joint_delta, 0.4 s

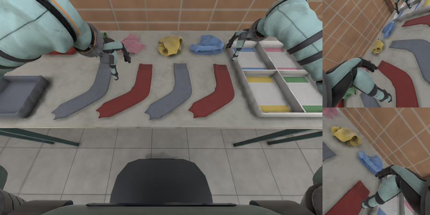R joints 67 67 -34 93 86 -91 62, 640 -316 123, 0 0 -100, 100 0 0, 72, tips 13 -1 105, 18 82 106, 3 86 106. L joints 82 65 -41 130 105 -110 96, 478 131 183, 0 0 -100, -95 31 0, 72, tips 13 2 105, 18 -81 106, 4 -83 105. Torso joints 155. Base. Head 0 49. Camera 194 0 446, 46 0 -89, 0 -100 0

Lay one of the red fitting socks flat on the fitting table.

R477487500484473535478496t500504500i500498500m500498500 L518344450474435511454492t500496500i500504500m500507500 B500500500
